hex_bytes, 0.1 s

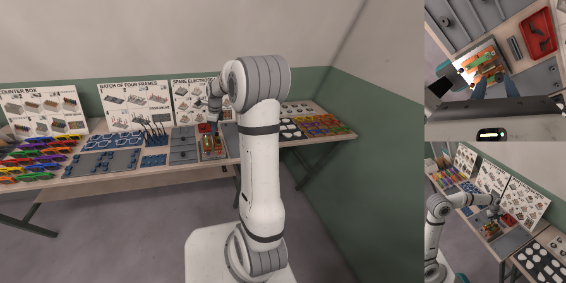R 12 497 598, 0 100 0, 26 0 96, 38. Base. Camera 616, 0 70 71, 100 0 0

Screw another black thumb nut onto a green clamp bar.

90376C7DD7FA7FF5AFA6C800800800
